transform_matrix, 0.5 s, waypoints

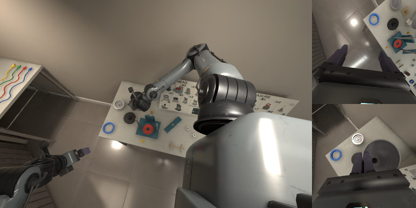R 417 -395 270, 53 -35 -77, -50 -86 4, 9. L 539 -7 396, 15 -23 -96, -75 -66 4, 94. Camera 174 -61 1007, 10 -43 -90, -97 -22 0
right matrix: 0.680 -0.502 0.534 0.417 -0.366 -0.864 -0.346 -0.395 0.635 0.040 -0.771 0.270; gripper: 0.009
left matrix: 0.643 -0.751 0.150 0.539 -0.717 -0.659 -0.228 -0.007 0.270 0.039 -0.962 0.396; gripper: 0.094

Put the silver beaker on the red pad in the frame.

right matrix: 0.679 -0.502 0.536 0.335 -0.363 -0.864 -0.348 -0.295 0.638 0.041 -0.769 0.301; gripper: 0.006
left matrix: 0.643 -0.751 0.151 0.540 -0.716 -0.660 -0.227 -0.007 0.270 0.038 -0.962 0.396
